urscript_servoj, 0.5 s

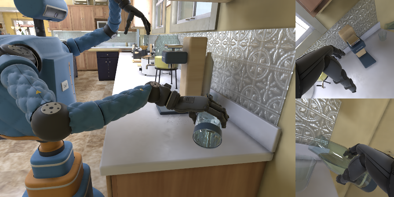R joints 63 52 -59 93 6 -61 92, 701 -395 1042, 61 -3 -79, 65 -55 52, 68, tips 17 6 124, 28 96 126, 6 86 125, -16 89 121. L joints 115 21 -58 92 73 -115 63, 493 94 1330, 0 0 -100, -100 0 0, 96, tips 17 13 122, 29 -106 123, 6 -107 125, -18 -107 121. Torso joints 376. Camera 416 -889 1309, 13 93 -34, 99 -14 1
servoj([1.0974, 0.9089, -1.0282, 1.6233, 0.1054, -1.0677, 1.5977]) # right
rq_move(75) # right
set_thumb([0.017, 0.006, 0.124]) # right
set_index([0.028, 0.096, 0.126]) # right
set_middle([0.006, 0.086, 0.125]) # right
set_ring([-0.016, 0.089, 0.121]) # right
servoj([2.0012, 0.3630, -1.0130, 1.6051, 1.2809, -2.0135, 1.0987]) # left
rq_move(0) # left
set_thumb([0.017, 0.013, 0.122]) # left
set_index([0.029, -0.106, 0.123]) # left
set_middle([0.006, -0.107, 0.125]) # left
set_ring([-0.018, -0.107, 0.121]) # left
set_torso([0.376])

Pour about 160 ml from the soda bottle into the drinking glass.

servoj([1.1308, 0.8940, -1.0523, 1.6166, 0.1193, -1.1171, 1.5101]) # right
rq_move(125) # right
set_thumb([0.020, 0.051, 0.114]) # right
set_index([0.026, 0.069, 0.124]) # right
set_middle([0.006, 0.064, 0.121]) # right
set_ring([-0.016, 0.083, 0.121]) # right
servoj([2.0009, 0.3636, -1.0125, 1.6068, 1.2814, -2.0139, 1.0997]) # left
